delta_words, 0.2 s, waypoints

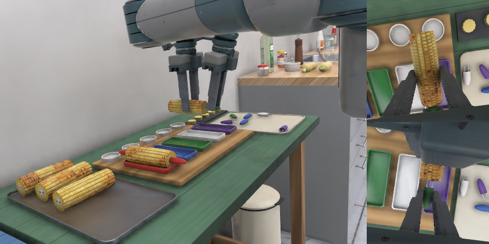R 71 216 997, -22 96 15, 57 0 82, 18. L 2 220 1046, -1 100 0, 57 1 82, 44. Base. Camera 321, -3 25 97, 99 10 0

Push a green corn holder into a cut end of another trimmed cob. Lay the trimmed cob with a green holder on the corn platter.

R left 20 away 14 tipaway 2 tipleft 2 close 18 L right 1 up 1 tipaway 0 close 10 B500500500
